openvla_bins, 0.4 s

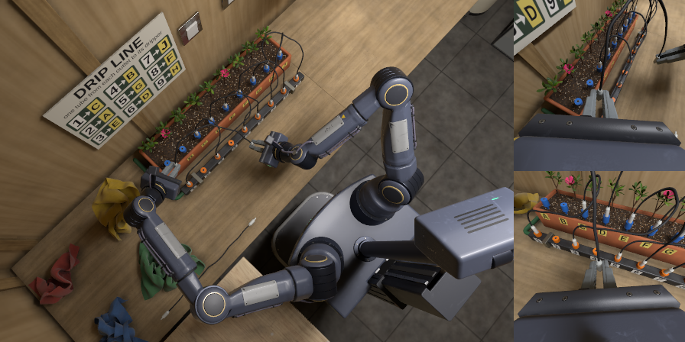R -9 -92 1213, -68 -22 70, 37 -92 7, 11. L -266 -12 1112, 23 -55 80, 94 35 -3, 11. Base. Camera 1307, 0 -21 -98

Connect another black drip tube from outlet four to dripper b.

105 123 141 123 104 150 0 122 100 146 154 141 118 0 128 128 128
